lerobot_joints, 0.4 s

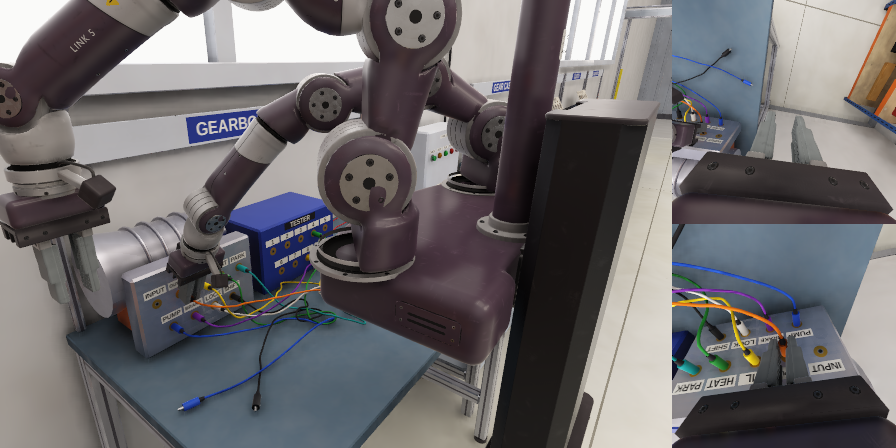R joints -47 57 33 48 -40 29 80, 498 178 987, 43 1 -90, 0 100 1, 12. L joints 41 -14 71 68 0 55 -40, 329 423 1176, 0 0 -100, -1 100 0, 25. Torso joints 892. Base. Camera -204 577 1431, 58 -73 -36, -78 -62 0
{"right_j1.pos": -46.9, "right_j2.pos": 56.6, "right_j3.pos": 33.3, "right_j4.pos": 48.3, "right_j5.pos": -39.6, "right_j6.pos": 29.1, "right_j7.pos": 79.8, "right_grip.pos": 13, "left_j1.pos": 40.9, "left_j2.pos": -14.4, "left_j3.pos": 71.2, "left_j4.pos": 68.1, "left_j5.pos": -0.2, "left_j6.pos": 55.1, "left_j7.pos": -40.2, "left_grip.pos": 27, "t1.pos": 892.4, "forward.pos": 0.0, "left.pos": 0.0, "turn_left.pos": 0.0}

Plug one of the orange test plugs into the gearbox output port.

{"right_j1.pos": -46.1, "right_j2.pos": 58.6, "right_j3.pos": 31.5, "right_j4.pos": 47.1, "right_j5.pos": -38.1, "right_j6.pos": 29.6, "right_j7.pos": 77.5, "right_grip.pos": 0, "left_j1.pos": 40.7, "left_j2.pos": -14.1, "left_j3.pos": 71.1, "left_j4.pos": 67.9, "left_j5.pos": -0.2, "left_j6.pos": 55.2, "left_j7.pos": -40.0, "left_grip.pos": 27, "t1.pos": 892.3, "forward.pos": 0.1, "left.pos": -0.1, "turn_left.pos": 0.0}
